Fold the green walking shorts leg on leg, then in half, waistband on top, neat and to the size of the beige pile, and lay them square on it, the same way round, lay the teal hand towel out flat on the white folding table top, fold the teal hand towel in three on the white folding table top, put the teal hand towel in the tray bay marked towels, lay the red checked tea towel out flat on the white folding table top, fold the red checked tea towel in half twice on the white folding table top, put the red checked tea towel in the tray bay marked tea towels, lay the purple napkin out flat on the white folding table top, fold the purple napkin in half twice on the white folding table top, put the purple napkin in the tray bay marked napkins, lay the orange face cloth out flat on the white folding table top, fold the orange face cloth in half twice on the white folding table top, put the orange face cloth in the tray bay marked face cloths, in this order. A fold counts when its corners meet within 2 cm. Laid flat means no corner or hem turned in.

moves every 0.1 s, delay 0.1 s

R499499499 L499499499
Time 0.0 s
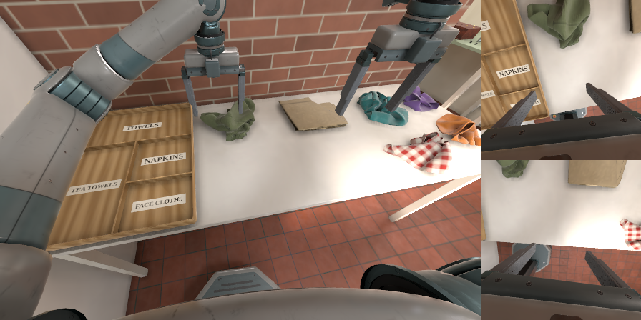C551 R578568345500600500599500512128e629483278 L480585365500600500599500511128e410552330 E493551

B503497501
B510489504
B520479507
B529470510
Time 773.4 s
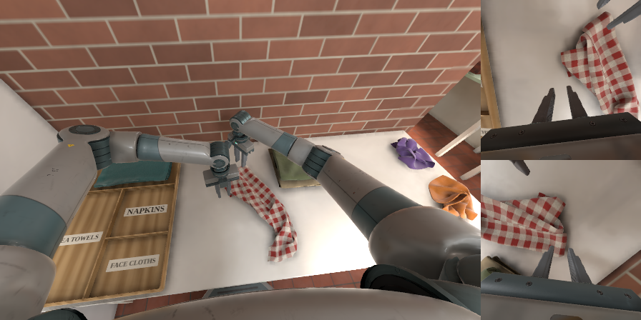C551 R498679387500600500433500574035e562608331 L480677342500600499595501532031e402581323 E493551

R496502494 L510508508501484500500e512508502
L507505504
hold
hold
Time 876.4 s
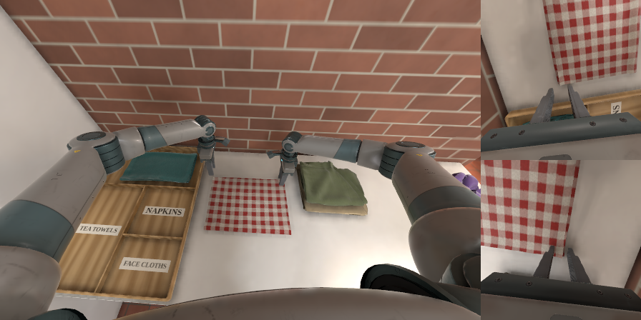C551 R550694370499600494506506600033e611595322 L462679375499600492494492400037e404587322 E493551

L526487477503486500500e500496502
R500499498 L533486471503482500500
L538486467503479500500
L540488466502477500500
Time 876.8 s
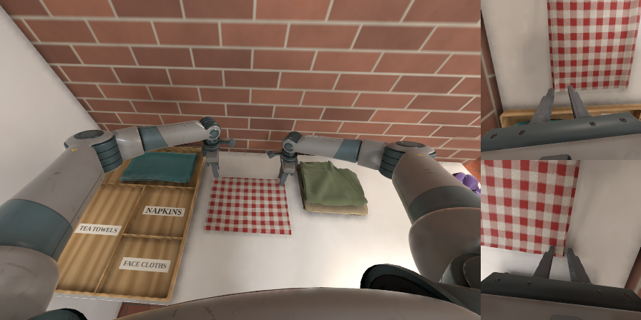C551 R550694370499600494506506600033e611594322 L471675368500600496512496401037e404585323 E493551

R500499499 L541489465502477500500
L541490464502477500500
L542491463502477501500
L544493463502477501500
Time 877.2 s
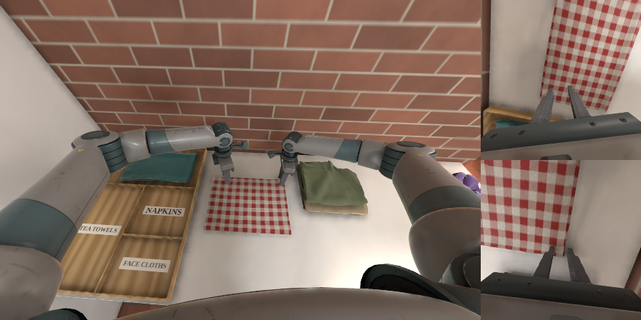C551 R550694370499600494506506600033e611594322 L483672358500600498533498406037e407586323 E493551

L544497463502477501500
R500498498 L544501463501477500500e532513502
L544503463501477500500
R500499499 L545502464500477500500
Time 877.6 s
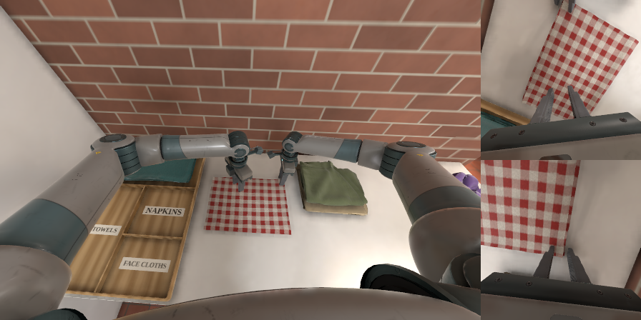C551 R550694370499600494506506600033e611594322 L498672346499600500558501419037e417591324 E493551

L545502464500477501500
L544503463500477501500
L543502463501477501500
L543503463501477500500
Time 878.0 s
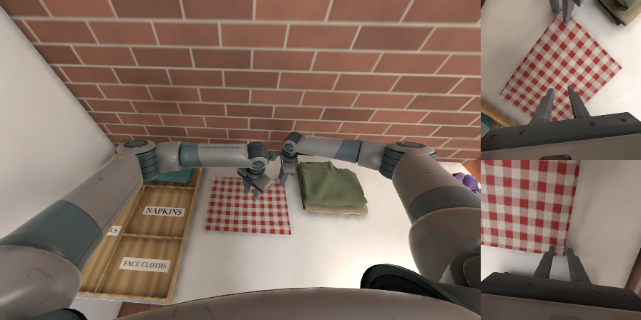C551 R550694370499600494506506600033e611595322 L511673336498600500575502433037e427595324 E493551

L542502463501477500500
L542502464501477500500
R499499499 L541503465501477500500
L540505467501477501500e543516488
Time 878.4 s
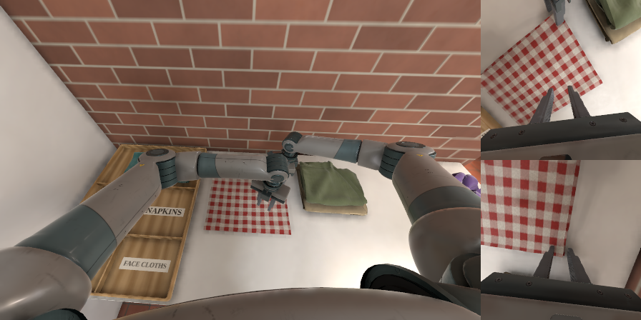C551 R550694370499600494506506600033e611595322 L526674324497600501590503457037e443603321 E493551

R499500499 L540510468501478501500e543516486
R499501499 L539517469501480501500
R499503499 L539528469500482501500
R500504498 L537536470500484501500
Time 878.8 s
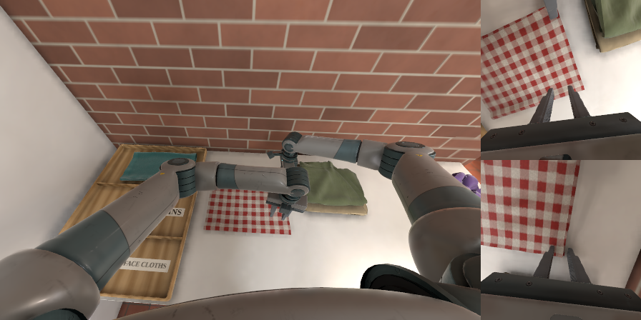C551 R550695370499600494506506600033e610595323 L538679315496600501598504478037e456609316 E493551

R500504499 L532536474500487501500
R500504499 L525529479501490500500
L515518487501493500500
L507509493
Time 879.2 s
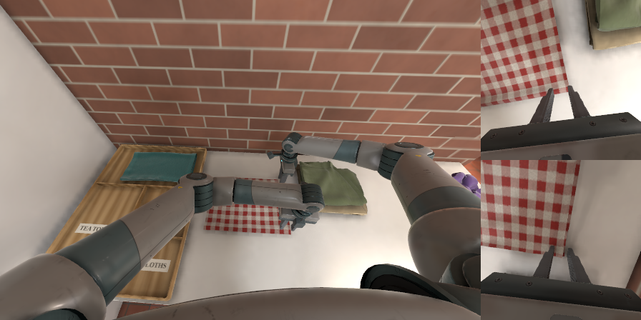C551 R550695371499600494506506600033e610595323 L547688309494600500599506490037e465614310 E493551

hold
hold
hold
hold
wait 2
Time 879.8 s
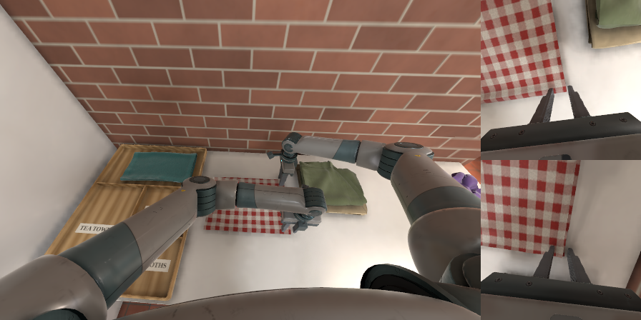C551 R550695371499600494506506600033e610595323 L548690308494600500600506492037e467616308 E493551

L499499501
hold
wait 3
R500504498499500500496 L501502500
R500504497499500500492 L502504500
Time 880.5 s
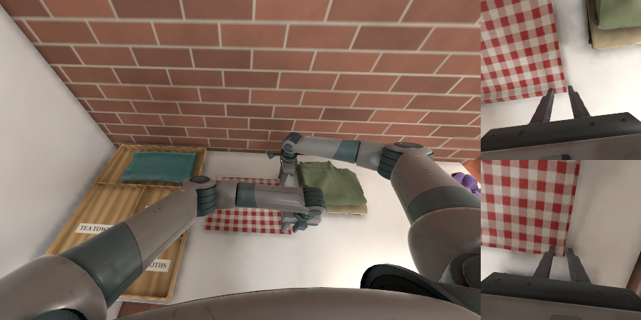C551 R550695371499600494506506600033e610595323 L548690308494600500600506492037e467616308 E493551

R500504496 L502506500
R500504495500500500495 L502506499
R500504494 L501506499
R500504493500500500494 L500506499
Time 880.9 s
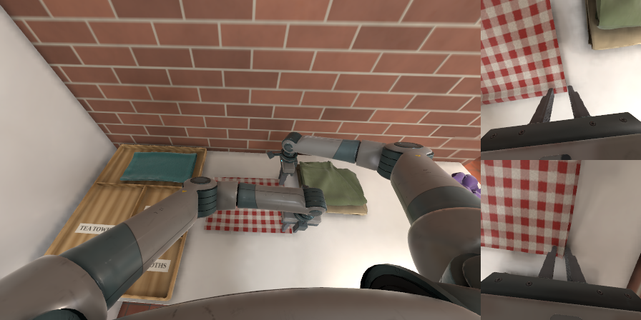C551 R550695370499600494506506600022e610595323 L549692308494600500600506493037e468616307 E493551

R500504493 L499506499
R500505493 L499506500
hold
R500505495500500499500 L499502500
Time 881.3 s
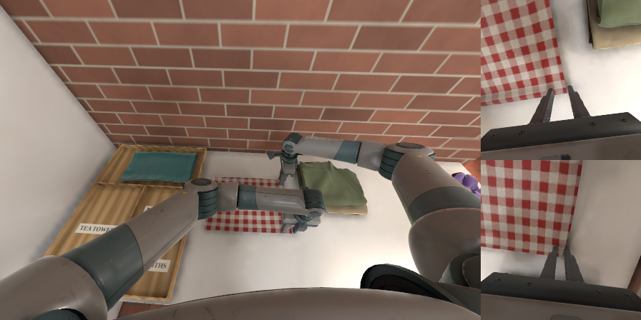C551 R550695369499600494506506600017e611595322 L549694308494600500600506492037e468617307 E493551

hold
hold
hold
R500505495500500500496 L501502498
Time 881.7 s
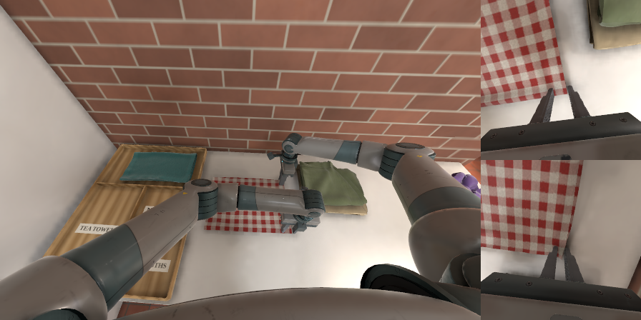C551 R550695369499600494506506600017e611595322 L549694308494600500600506492037e468617307 E493551

R500505495500500500492 L502505498500500500494
R500505495 L502505498
R500505495
L500503499
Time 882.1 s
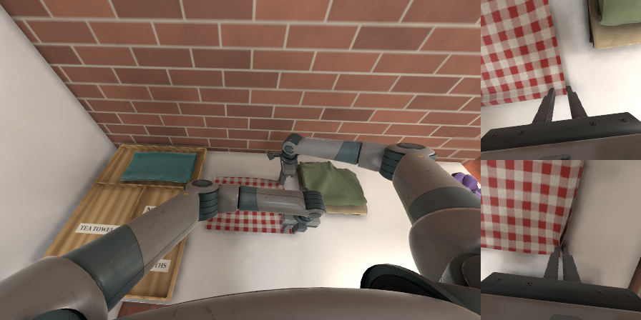C551 R550695369499600495506506600010e611595322 L549695308494600500600506493030e469618306 E493551

R500505495499500499497 L500503499500500499494
hold
L499504499
hold
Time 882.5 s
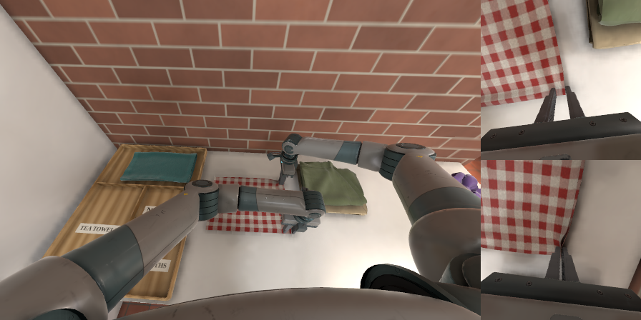C551 R550695369499600494506506600006e611595323 L549695308495600501600505493025e469618306 E493551

L499503499500500500493
hold
L497504499
hold
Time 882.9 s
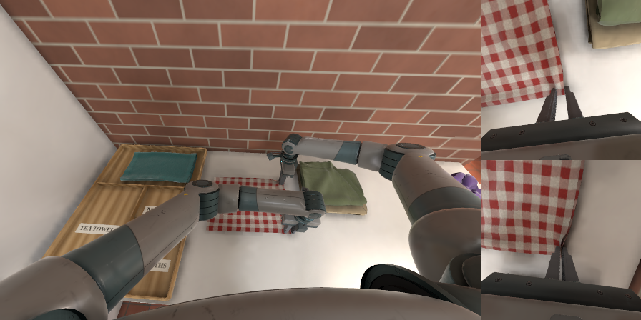C551 R550695369499600494506506600006e611595323 L550695308495600501600505492021e469618306 E493551

R501505496499500500490 L497504498499500500490
R500505496 L497503498499500500490
R500505496 L496504498
hold
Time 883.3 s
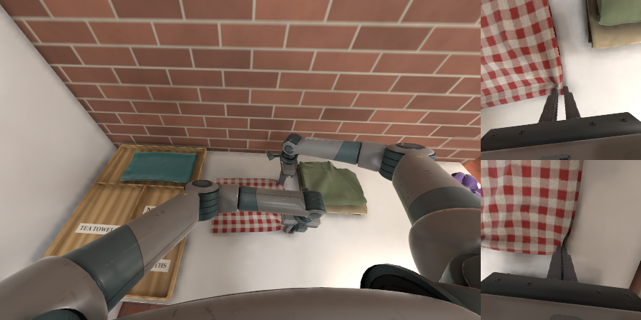C551 R550695369499600494506506600002e611595323 L549695308495600501600505492015e469618306 E493551

L496504498500500500493
hold
hold
hold
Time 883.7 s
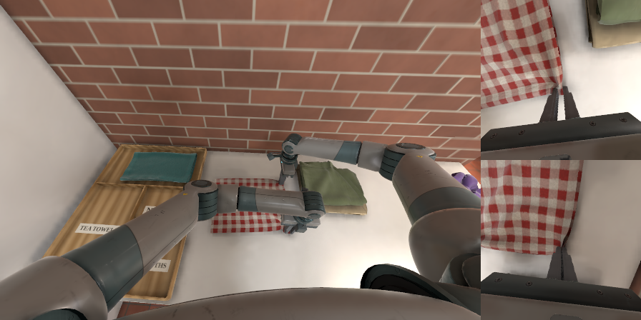C551 R550695369499600494506506600002e611595322 L549695308495600501600505492013e468618306 E493551

L497504499499500500493
L496504499
L496504500499500500494
L496505500499500501494
L497505499500500501494
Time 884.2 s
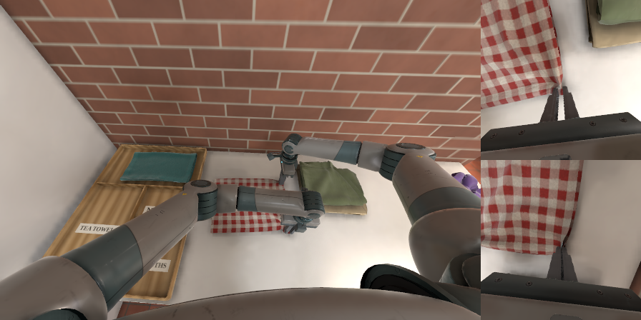C551 R550695369499600494506506600002e611595323 L549695308496600501600504492012e468618306 E493551

hold
hold
hold
R500504496 L500503499499499498500e496500502
R500502497 L504501499499499495500e493501502
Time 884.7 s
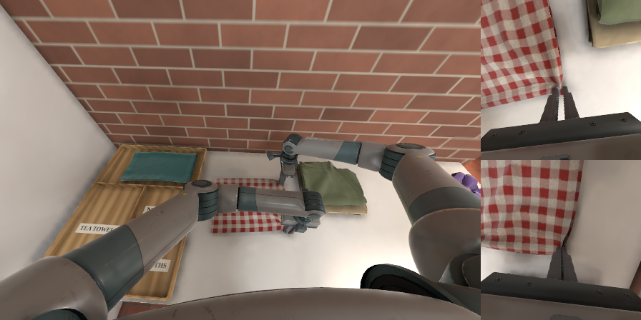C551 R550695369499600494506506600002e611596323 L549695308495600501600505492012e468618306 E493551

R500500497 L508499499498500492500
R500497497 L511496498498500490500
R500493497 L511493498499500490500
R499490498 L508491497499500491500
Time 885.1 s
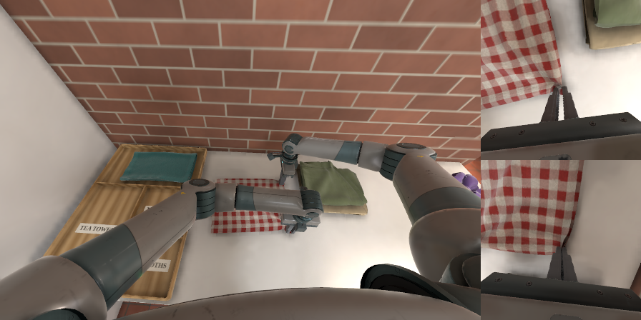C551 R550695368499600493506507600002e611595322 L551694308501600500600499492010e466618307 E493551

R499488498 L505490497500500493500
R499488499 L502491498499500495500
L501493499
L500495499
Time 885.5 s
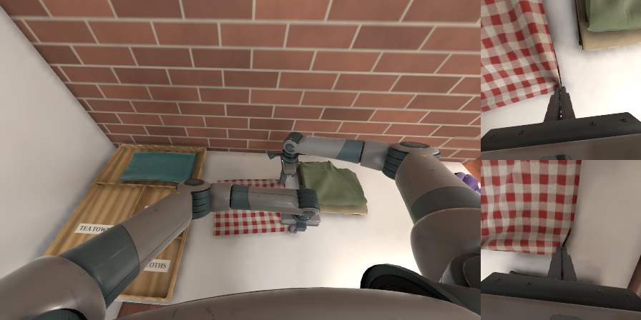C551 R550691367499600493506507600002e612593322 L553691307509600499599491493003e462619307 E493551

hold
hold
hold
hold
hold
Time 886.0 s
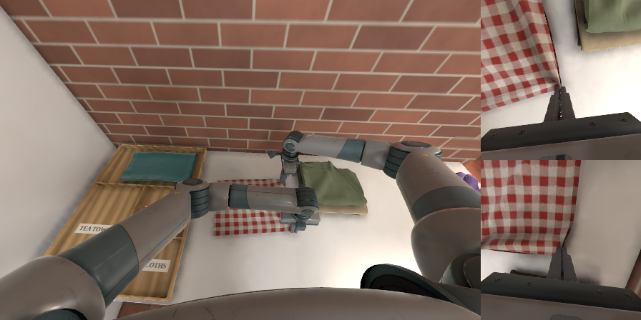C551 R550691367499600493506507600002e612593322 L553690307510599499599490493003e462619307 E493551

hold
L499500498
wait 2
R499494499501505500500 L499494498
R498488499500510499500 L498488498500500499500
R497481498500516499500 L497481499
R495476498500520498500e502490503 L495476500
R493473497500522498500 L493474500500499499500
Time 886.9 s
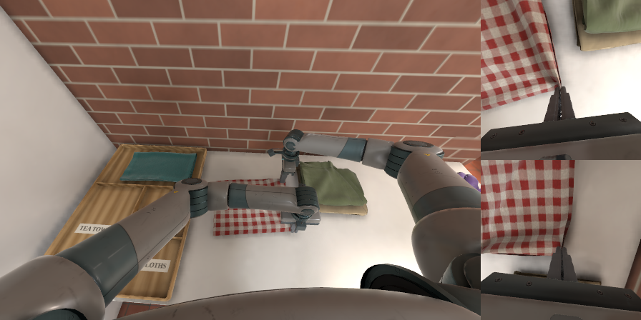C551 R550688367499600493517507598002e613592322 L553687307511599499599489492003e460618309 E493551

R492472497500524498500 L491473501
R490473497499524499500 L489473501
R488474497499525499500 L488473501500499499495e489488511
R484475498499525498500 L485474499
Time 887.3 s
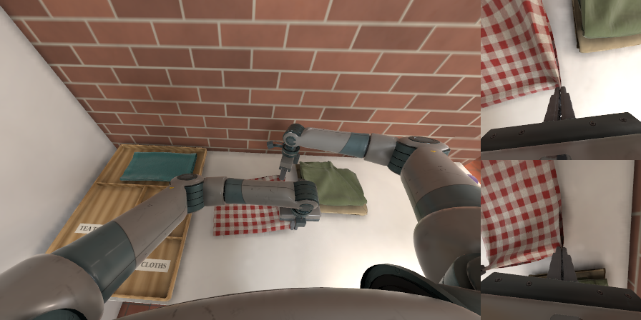C551 R547679367499600494541506591002e614589323 L550679307512599499599488493003e457615311 E493551

R481475498499525498500 L483475499
R478476499499524498500 L479476499
R476476499500524498500 L477477499500499500500
R475478499500524498500 L475480499
